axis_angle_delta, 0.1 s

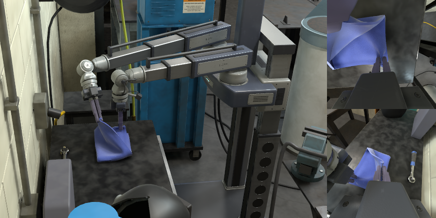R 706 388 130, -20 69 -69, 96 29 1, 4. L 611 339 57, 0 1 -100, 0 -100 -1, 6. Camera 748 2061 1137, -16 -85 -50, -99 17 4

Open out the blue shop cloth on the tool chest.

right position: 0.0 0.0 2.7; rotation: -0.97 -0.11 -0.22 0.4; gripper: 0.0
left position: 0.1 0.0 2.8; gripper: 0.7
